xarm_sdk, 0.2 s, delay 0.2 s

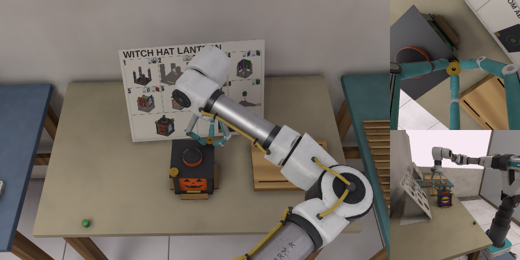R 579 -269 136, 0 0 -100, 36 -93 0, 18, tips 0 -17 199, 13 7 198, -13 7 199. Base. Camera 8 -271 1048, 55 4 -83, 1 -100 -4
arm.set_servo_cartesian([578.6, -268.5, 135.7, 179.9, 0.1, 20.9])
arm.set_gripper_position(88)
arm.move_thumb(0.0, -17.3, 198.6)
arm.move_index(12.7, 7.1, 198.5)
arm.move_middle(-12.9, 6.9, 198.7)
base.move(0.0, 0.0, 0.0)

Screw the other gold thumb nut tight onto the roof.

arm.set_servo_cartesian([576.6, -269.0, 134.2, 179.9, 0.0, -20.6])
arm.set_gripper_position(17)
arm.move_thumb(0.0, -4.6, 194.7)
arm.move_index(-1.4, -2.6, 192.6)
arm.move_middle(-0.2, -4.9, 193.3)
base.move(0.0, -0.1, 0.0)
